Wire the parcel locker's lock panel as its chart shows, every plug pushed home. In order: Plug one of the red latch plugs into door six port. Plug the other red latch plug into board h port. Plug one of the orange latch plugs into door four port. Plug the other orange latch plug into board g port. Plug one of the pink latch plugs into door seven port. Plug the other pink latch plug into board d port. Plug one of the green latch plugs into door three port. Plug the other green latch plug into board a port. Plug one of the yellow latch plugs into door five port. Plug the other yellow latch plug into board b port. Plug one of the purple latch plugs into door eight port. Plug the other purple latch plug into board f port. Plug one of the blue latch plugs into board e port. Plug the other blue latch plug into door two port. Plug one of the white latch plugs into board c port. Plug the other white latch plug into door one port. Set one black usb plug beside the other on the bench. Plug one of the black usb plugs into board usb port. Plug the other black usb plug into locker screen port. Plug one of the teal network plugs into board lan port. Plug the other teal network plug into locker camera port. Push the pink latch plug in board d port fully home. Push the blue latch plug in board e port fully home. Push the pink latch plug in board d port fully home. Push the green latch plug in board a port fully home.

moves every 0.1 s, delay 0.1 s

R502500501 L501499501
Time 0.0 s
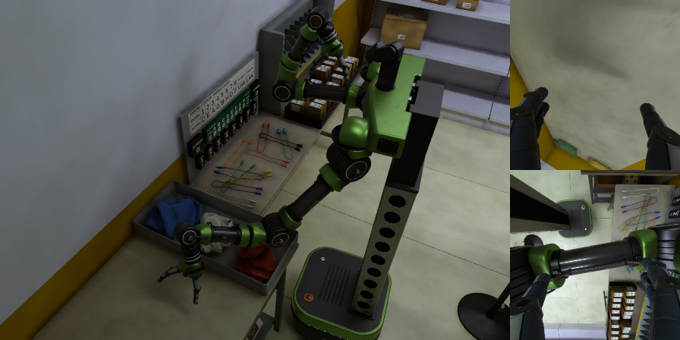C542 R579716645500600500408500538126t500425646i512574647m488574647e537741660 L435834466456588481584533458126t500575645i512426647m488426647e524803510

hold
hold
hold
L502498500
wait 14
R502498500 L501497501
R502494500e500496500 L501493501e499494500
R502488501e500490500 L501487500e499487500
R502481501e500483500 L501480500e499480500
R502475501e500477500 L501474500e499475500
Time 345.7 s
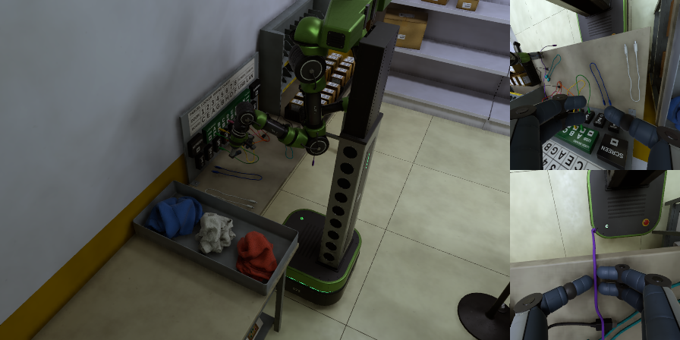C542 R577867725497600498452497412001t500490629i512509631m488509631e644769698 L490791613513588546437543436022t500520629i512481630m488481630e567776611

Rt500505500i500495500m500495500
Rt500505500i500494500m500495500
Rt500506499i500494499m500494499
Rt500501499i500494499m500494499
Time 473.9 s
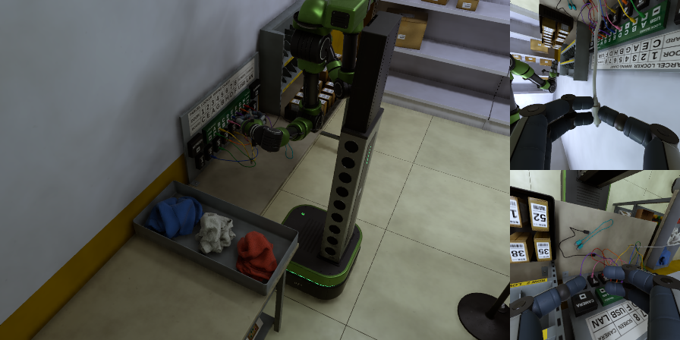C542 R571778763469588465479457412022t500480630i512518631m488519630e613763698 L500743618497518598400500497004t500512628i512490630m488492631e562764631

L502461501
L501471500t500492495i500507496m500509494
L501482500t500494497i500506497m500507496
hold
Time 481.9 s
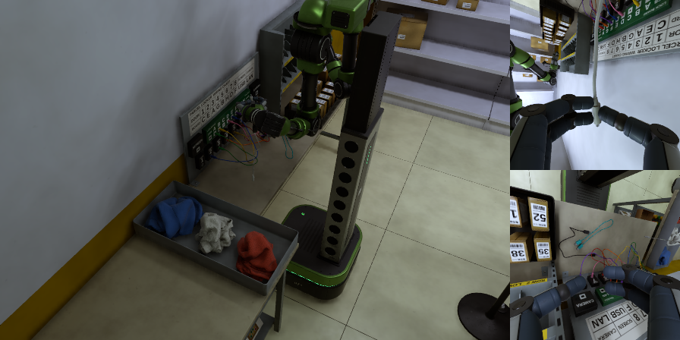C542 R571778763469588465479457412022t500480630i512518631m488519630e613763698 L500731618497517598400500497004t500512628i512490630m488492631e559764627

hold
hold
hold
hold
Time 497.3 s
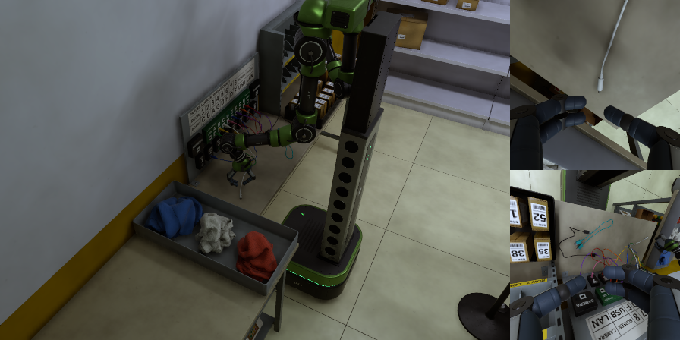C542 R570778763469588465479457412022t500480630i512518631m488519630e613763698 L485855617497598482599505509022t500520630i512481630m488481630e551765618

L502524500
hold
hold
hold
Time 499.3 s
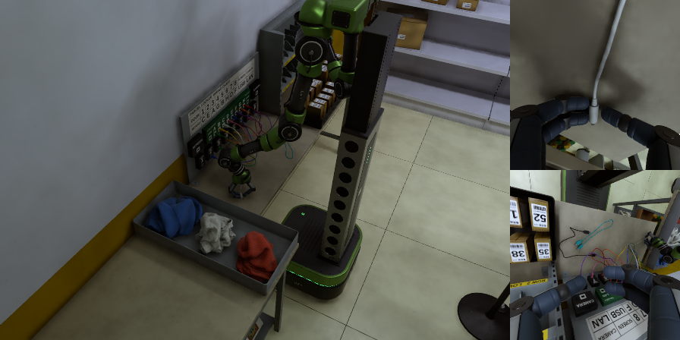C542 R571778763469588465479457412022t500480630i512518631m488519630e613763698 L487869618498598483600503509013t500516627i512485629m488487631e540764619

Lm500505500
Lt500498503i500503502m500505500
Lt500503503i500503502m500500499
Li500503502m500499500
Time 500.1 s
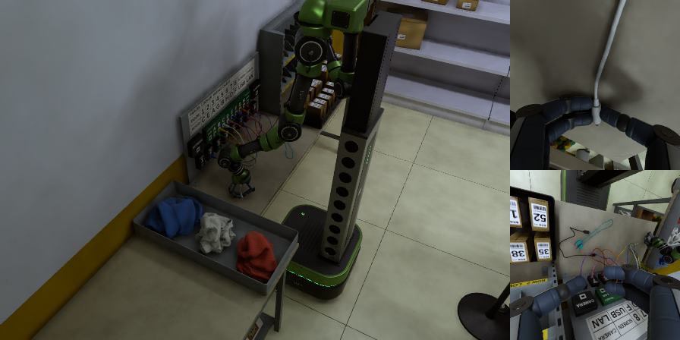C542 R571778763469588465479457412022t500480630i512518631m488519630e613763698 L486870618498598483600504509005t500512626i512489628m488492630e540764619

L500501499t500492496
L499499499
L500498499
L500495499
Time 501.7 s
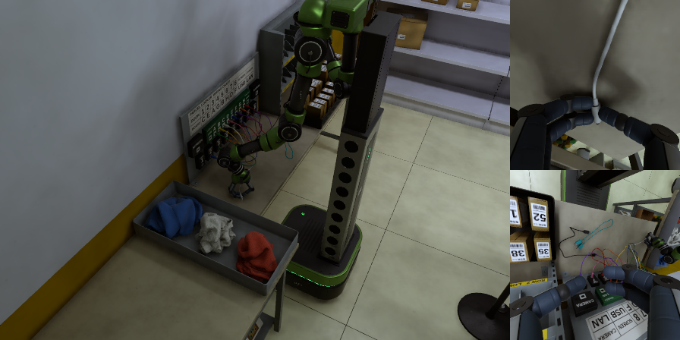C542 R570778763469588465479457412022t500480630i512518631m488519630e613763698 L486869617498598482600504509006t500513628i512489630m488492631e540764619

Lt500503500i500497500m500496500
L501500500t500504500i500496500m500495500
Lt500508501i500494501m500490500
Lt500505501i500494500
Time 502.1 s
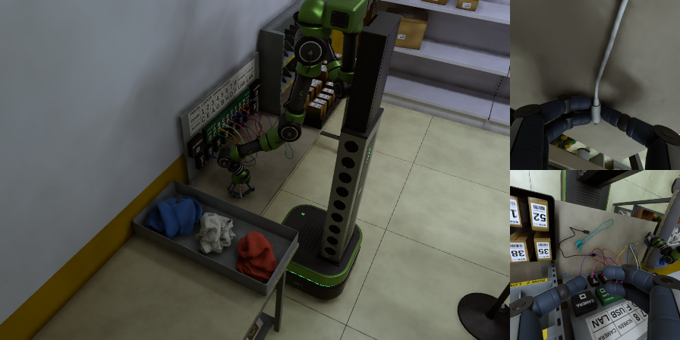C542 R570778763469588465479457412022t500480630i512518631m488519630e613763698 L486869617498598482600504509014t500517628i512485630m488486631e540764619

Lt500504501i500495500m500494499
Lt500503501i500496500
Lt500503502i500499501
L501501500
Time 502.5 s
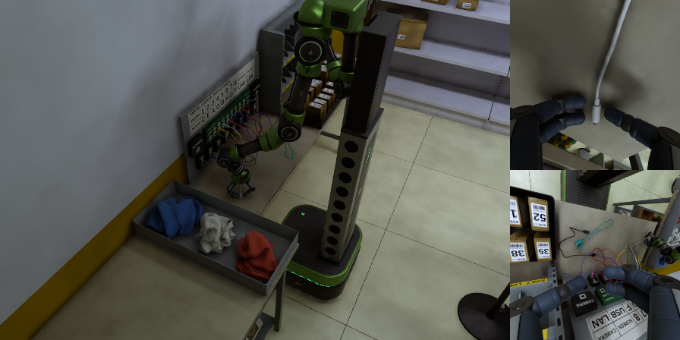C542 R570778763469588465479457412022t500480630i512518631m488519630e613763698 L486869618498598482600504509023t500521629i512480631m488481630e540764619

L501502500
L502504500t500500501i500501500m500501500
L503506500t500497499i500502499m500503499
L503507500t500495498i500504498m500504498
Lt500492496i500507497m500507497
Lt500491496i500508498m500508497
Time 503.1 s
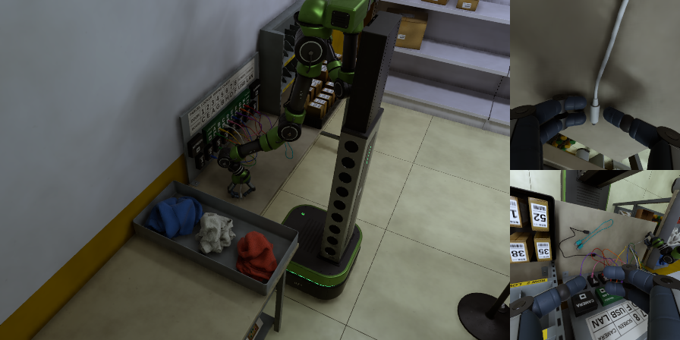C542 R571778763469588465479457412022t500480630i512518631m488519630e613763698 L487870618498598482600503509017t500517626i512483628m488483629e540764619

L499502500t500492497
L499499500i500505500m500506498
L500497500t500495499i500505500m500505499
L501495500i500505500m500505499
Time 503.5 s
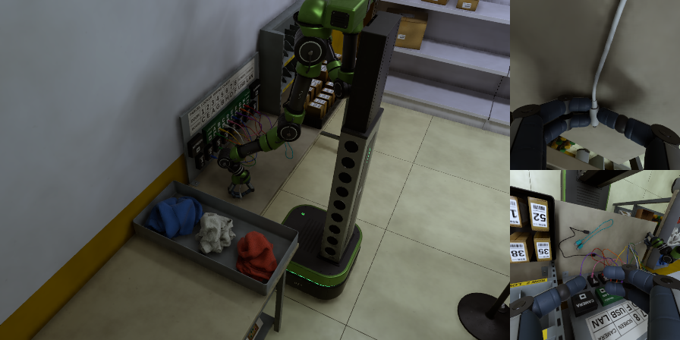C542 R570778763469588465479457412022t500480630i512518631m488519630e613763698 L486870618498598483600504509005t500511624i512488627m488489628e540764619

L501493499t500496499
L501491499t500497500i500504499m500504499
L501493499i500505499
Lt500496499
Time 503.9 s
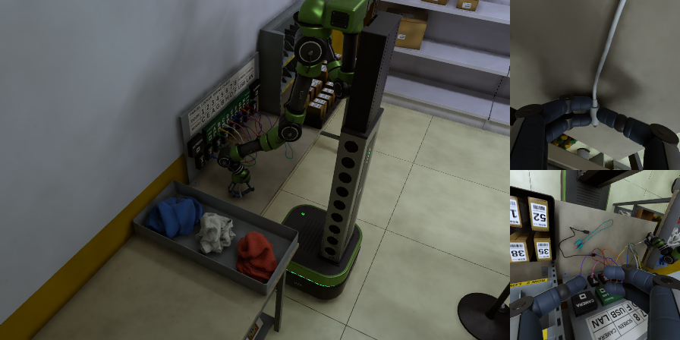C542 R570778763469588465479457412022t500480630i512518631m488519630e613763698 L486868618498598482600504509005t500511626i512489629m488489629e541764619

Li500505498m500505498
L500499500t500495498i500505497
L500499500
Li500506497
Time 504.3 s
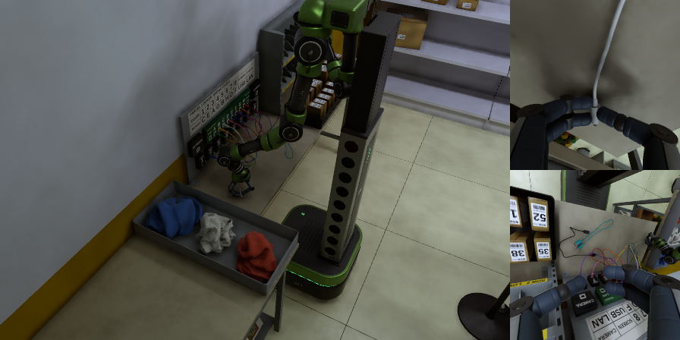C542 R570778763469588465479457412022t500480630i512518631m488519630e613763698 L486867618498598482600504509004t500510626i512489629m488490630e542764619

Lt500495498
L501498500
L500490499
L499482500
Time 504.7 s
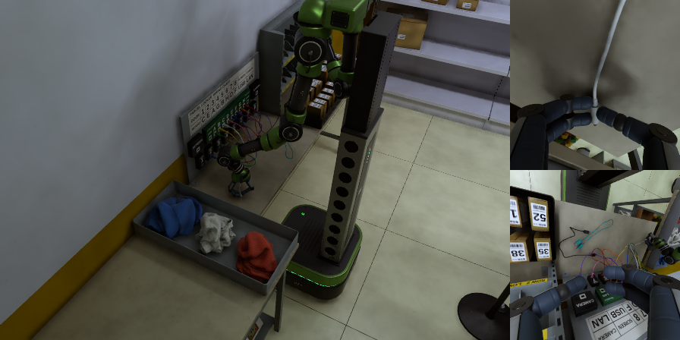C542 R570778763469588465479457412022t500480630i512518631m488519630e613763698 L486867618498598482600504509004t500510627i512489630m488489630e542764619

L495474501503505506500
L491469504505512512500
L487470508508522517500
L482474512509531519500t500494497i500508496m500506497
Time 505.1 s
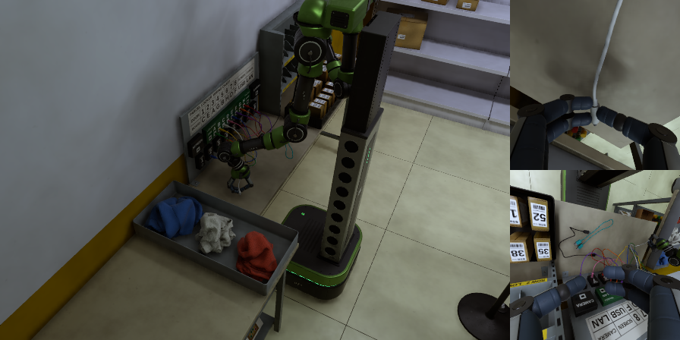C542 R570778763469588465479457412022t500480630i512518631m488519630e613763698 L484859619489598486599511501004t500510627i512489630m488489630e552765618

L479479514508537518500t500493496i500509495m500507497
L478483514507540516500t500494497i500508495m500506497
L478487514505542513500t500495498i500507496
L479490514503543511500i500506498
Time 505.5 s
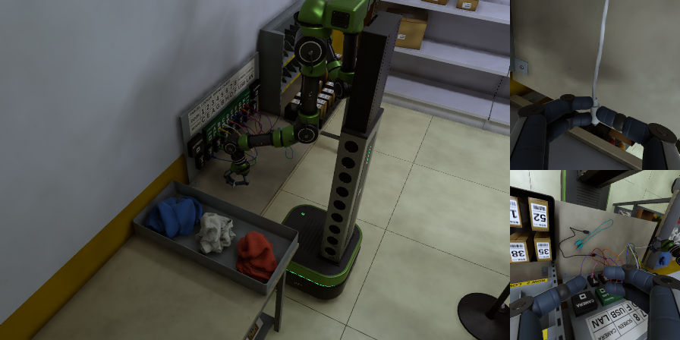C542 R571778763469588465479457412022t500480630i512518631m488519630e613763698 L476852624468595505588531464003t500510627i512489630m488490630e559765617

L479492515500544509500
L480493516498544508500
L481494516496544506500
L482495516495544505500
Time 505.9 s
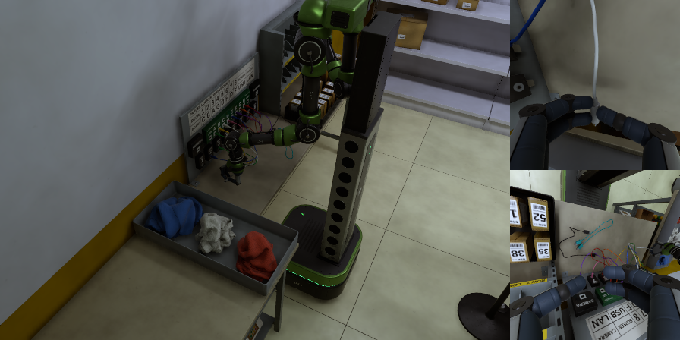C542 R570778763469588465479457412022t500480630i512518631m488519630e613763698 L468849630467591524552539424003t500510627i512490631m488490630e559765617

L482497517494544504500
L482498517493544503500
L481499518491544502500t500494497i500506496
L481500519490544501500
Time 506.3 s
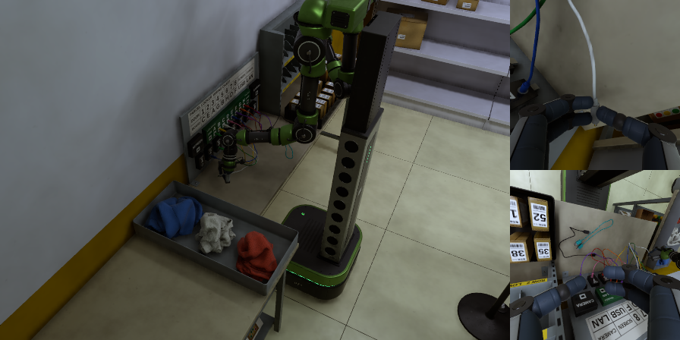C542 R570778763469588465479457412022t500480630i512518631m488519630e613763698 L463848635476592531513535407003t500510627i512490631m488490630e554765618

L480500521488543501500t500493496i500507496m500507496
L479501522487542500500t500492495i500508495m500508495
L476502523488539499500t500491495
L474504523489534498500t500495498i500506497m500506497
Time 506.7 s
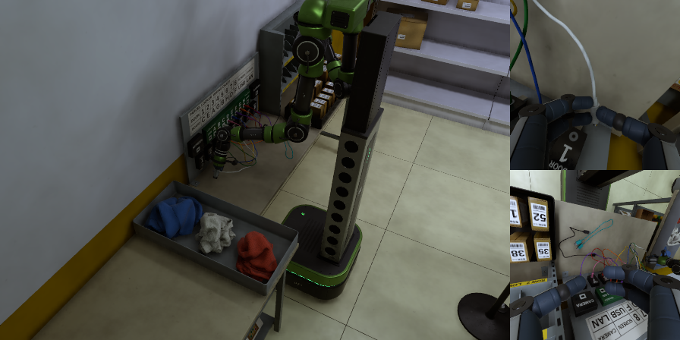C542 R570778763469588465479457412022t500480630i512518631m488519630e613763698 L456849642490596527466522408003t500509627i512490631m488490630e545765620

L475506522492523499500t500495498
L477506519
L485504512t500493497i500507496m500507496
L492501506500501500500t500494497i500506496
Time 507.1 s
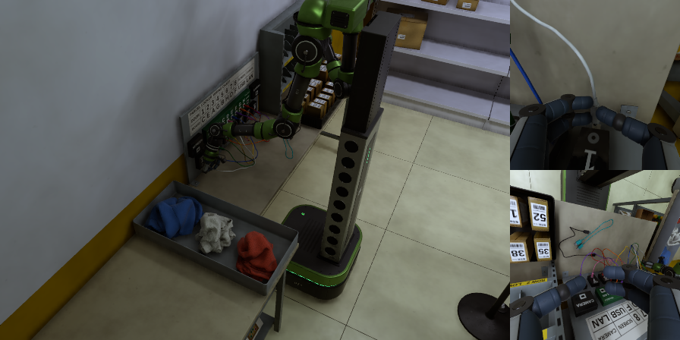C542 R570778763469588465479457412022t500480630i512518631m488519630e613763698 L448851649498598520444515418003t500510627i512489631m488490631e534763625

hold
hold
hold
hold
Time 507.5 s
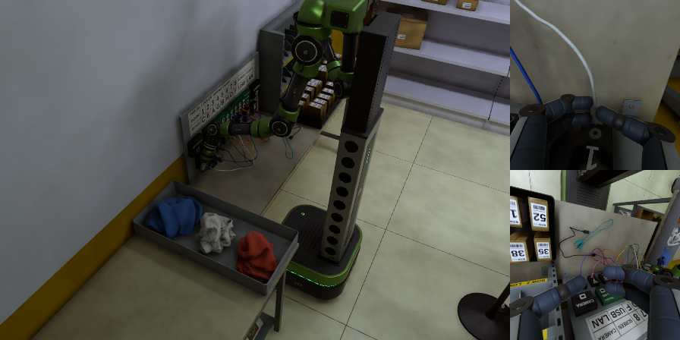C542 R571778763469588465479457412022t500480630i512518631m488519630e613763698 L447851650498598520444515419003t500509627i512489631m488490631e533763625

L499498500
L497497501499500499500
L497496501
L497497502499501499500
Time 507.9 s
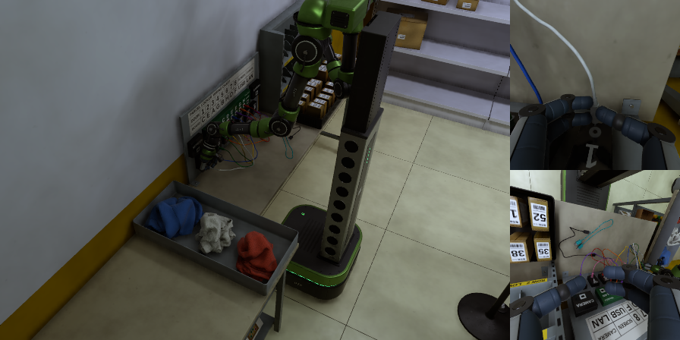C542 R570778763469588465479457412022t500480630i512518631m488519630e613763698 L446851650499598519444515418003t500509627i512489631m488490631e532762626

L496497502
L496498502
L495499502
L495499503
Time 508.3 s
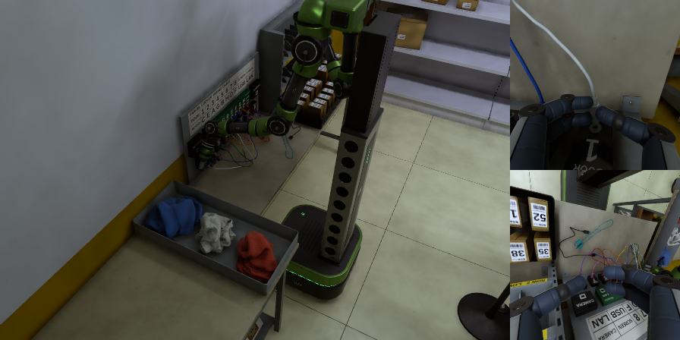C542 R570778763469588465479457412022t500480630i512518631m488519630e613763698 L444850651499598519444515419003t500509627i512489631m488490631e531762626

L495499503
L494499504
L493499504
L492499504i500507496
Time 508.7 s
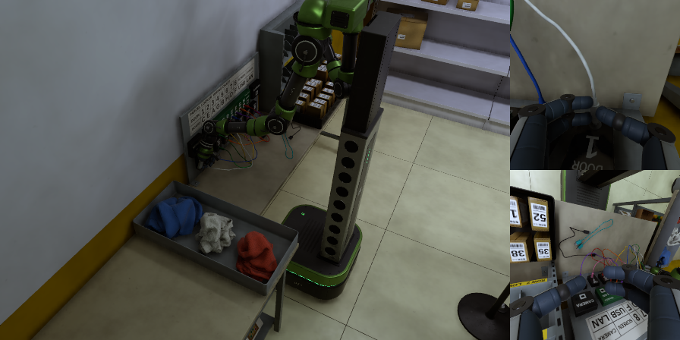C542 R571778763469588465479457412022t500480630i512518631m488519630e613763698 L443850652500598519444515419003t500509627i512489631m488490631e528761627

L491499505t500493496i500508495m500508495
L490499505t500492495i500509495m500509495
L490498506501500501500
L490498505501500502500
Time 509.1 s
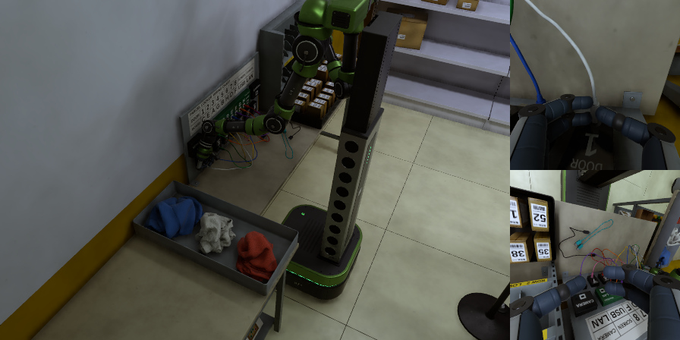C542 R571778763469588465480457412022t500480630i512518631m488519630e613763698 L442851652500598519444515419003t500509627i512489631m488490631e526760628

L493498504
L496498502
L500498500
L503498499
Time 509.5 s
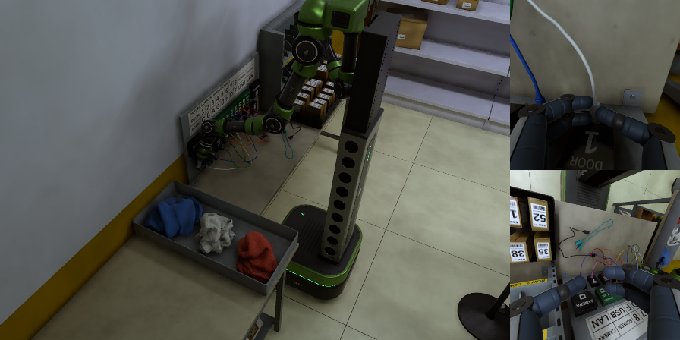C542 R571778763469588465479457412022t500480630i512518631m488519630e613763698 L441851652499598519444515419003t500509627i512489631m488490631e527761628

hold
L501498500
hold
hold
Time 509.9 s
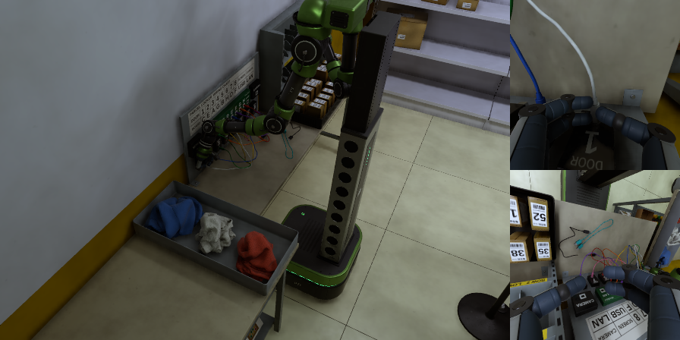C542 R570778763469588465479457412022t500480630i512518631m488519630e613763698 L441851652498598519444515419003t500509627i512489631m488490631e528761628

hold
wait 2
Lt500496498i500505497m500505497
Lt500501500i500501500m500501500
Lt500502500i500498500m500498500
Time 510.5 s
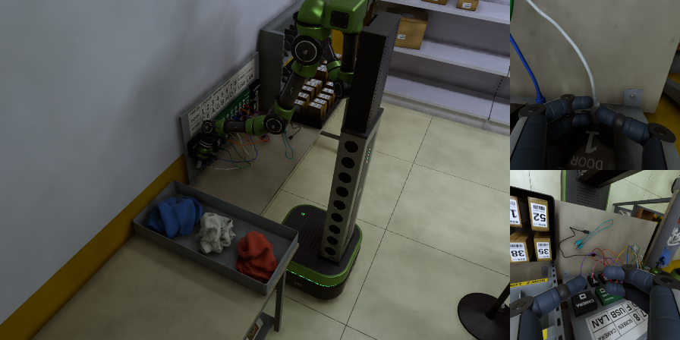C542 R570778763469588465479457412022t500480630i512518631m488519630e613763698 L442850652498598519444515419003t500510627i512489631m488490631e528761628

Lt500503500i500497500m500497500
Lt500504500i500496500m500495500
Lt500508501i500491500m500491500
Lt500509502m500491500
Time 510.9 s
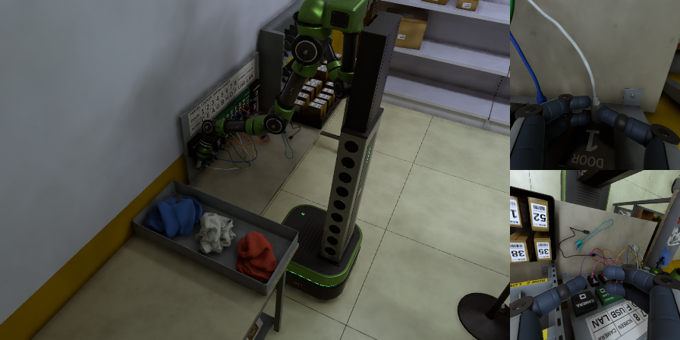C542 R570778763469588465479457412022t500480630i512518631m488519630e613763698 L441850653498598519444515419012t500514627i512485631m488485631e527761628

hold
Lt500505501i500497499
hold
L502494498
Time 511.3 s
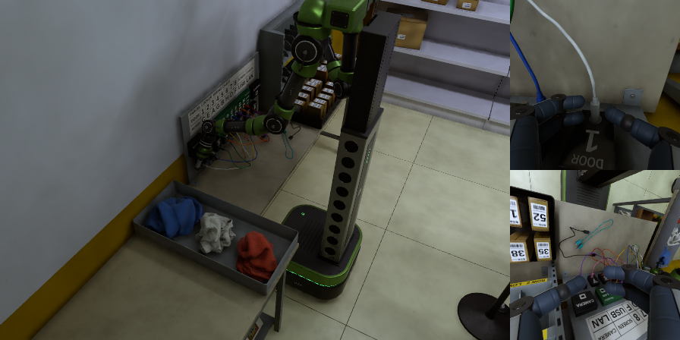C542 R571778763469588465479457412022t500480630i512518631m488519630e613763698 L441850653498598519444515419026t500522629i512479631m488479631e528761628

L504484496
L507470493
L510456491
L513442490
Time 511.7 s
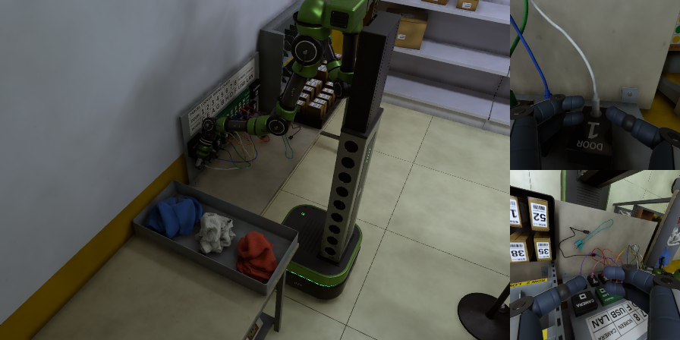C542 R570778763469588465479457412022t500480630i512518631m488519630e613763698 L443842651498598519444515419027t500523629i512479630m488478631e532762625

L516431490
L521426488502500501500
L526425484505501502500
L535428479508502501500
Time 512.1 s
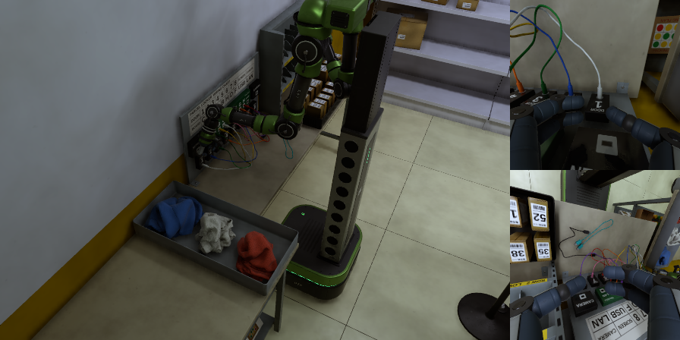C542 R570778763469588465479457412022t500480630i512518631m488519630e613763698 L450817646496597522443516419027t500523629i512478630m488478631e543764621

L543434474510504498500
L550440470511506494500
L555446467512508491500
L558451466512509490500
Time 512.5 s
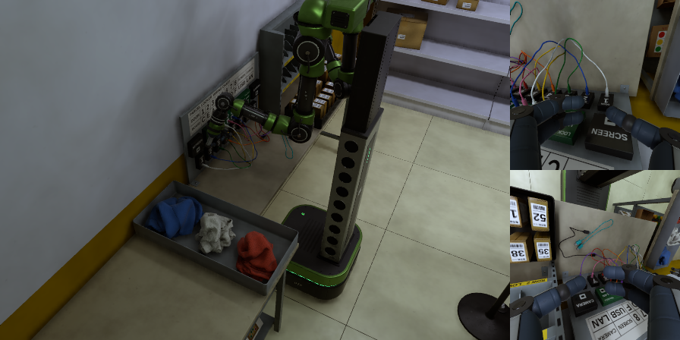C542 R571778763469588465479457412022t500480630i512518631m488519630e613763698 L464799638502595533440527425027t500523629i512478630m488478631e555765617

L560455465511509490500
L558458467509508492500
L554462469508506495500
L546468474506503498500
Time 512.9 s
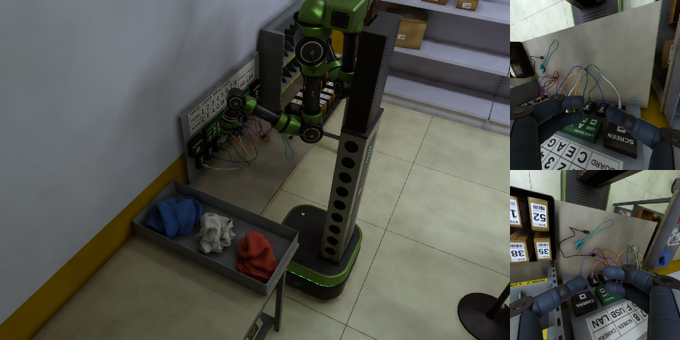C542 R570778763469588465479457412022t500480630i512518631m488519630e613763698 L483785628513590542437540434027t500523629i512478630m488478631e565764618

L537475480504501499500
L525483486
L514491492501499500500
hold
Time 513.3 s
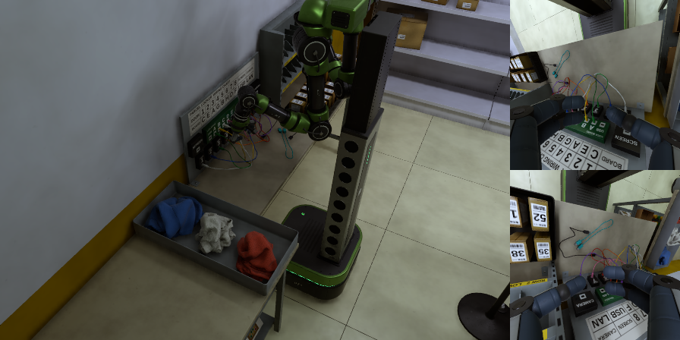C542 R571778763469588465479457412022t500480630i512518631m488519630e613763698 L492778622513588546437543436027t500523629i512478630m488478631e570763621

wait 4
L501499499
hold
hold
hold
B499497500
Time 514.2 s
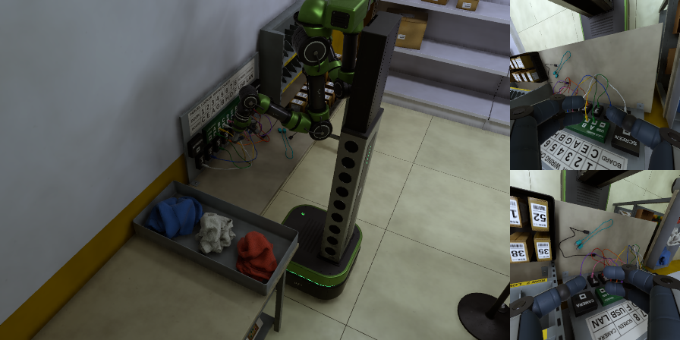C542 R571778763469588465479457412022t500480630i512518631m488519630e613763698 L493778622513588546437543435027t500523629i512478630m488478631e571763621

B497487500
B494474500
B490461500
L507497506 B487451499
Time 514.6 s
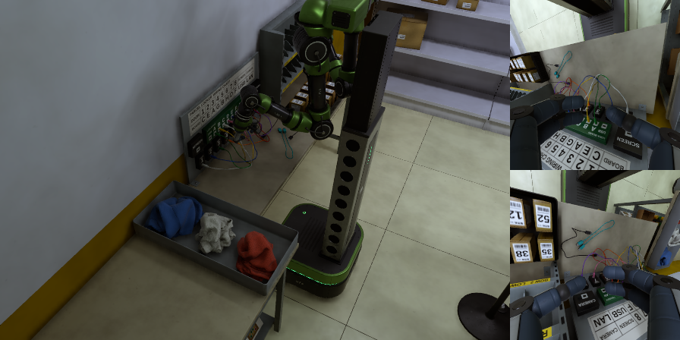C542 R575777768469589465479458412022t500480630i512518631m488519630e620763706 L497779626513588546437544435027t500523629i512478630m488478631e578763629

B486445499
B486444499
B487446499
B488451500
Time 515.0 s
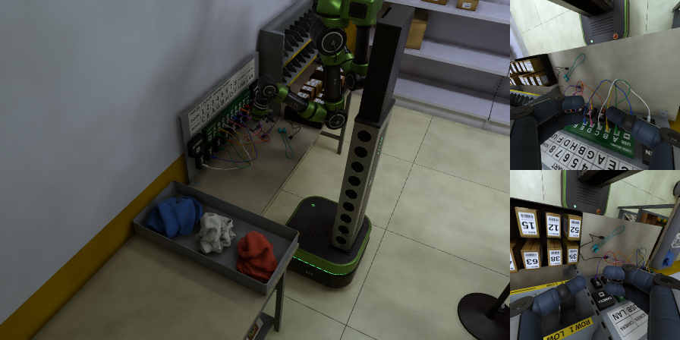C542 R594778788468588465479457412022t500480630i512518631m488519630e637763724 L516778647513588545437543435027t500523629i512478630m488478631e595763647

B490459500
B493471500
B496485500
hold
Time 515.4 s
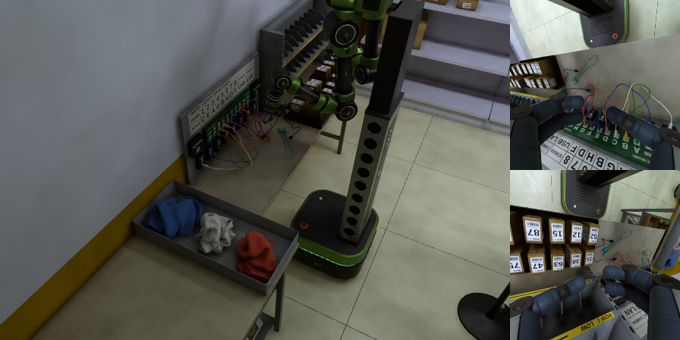C542 R605778800468588464479457412022t500480630i512518631m488519630e647763734 L527778659513588545437542435027t500523629i512478630m488478631e604763657

hold
hold
hold
hold
